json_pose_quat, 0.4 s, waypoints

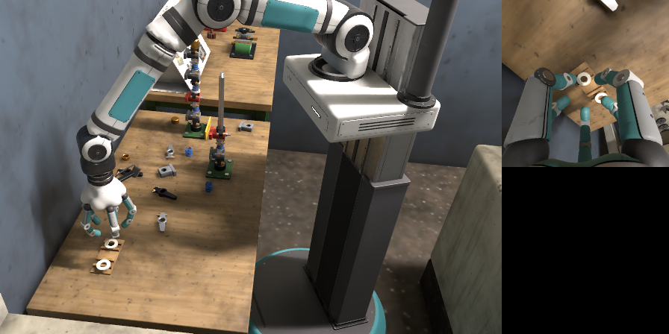R 675 82 88, -1 0 -100, 37 93 0, 56, tips 0 -36 146, 34 -11 147, 21 29 146, -21 29 147, -35 -11 147. Base. Camera 618 1004 937, -26 -76 -60, -96 28 6
{"arm": {"position": [0.675, 0.082, 0.088], "rotation": [0.002, -0.186, -0.983, 0.002], "gripper": 0.056, "thumb": [0.000, -0.036, 0.146], "index": [0.034, -0.011, 0.147], "middle": [0.021, 0.029, 0.146], "ring": [-0.021, 0.029, 0.147], "little": [-0.035, -0.011, 0.147]}, "base": [0.000, 0.000, 0.000]}

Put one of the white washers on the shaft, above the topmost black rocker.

{"arm": {"position": [0.679, 0.084, 0.084], "rotation": [0.001, -0.185, -0.983, 0.000], "index": [0.035, -0.011, 0.147], "middle": [0.021, 0.030, 0.147], "little": [-0.034, -0.011, 0.147]}}
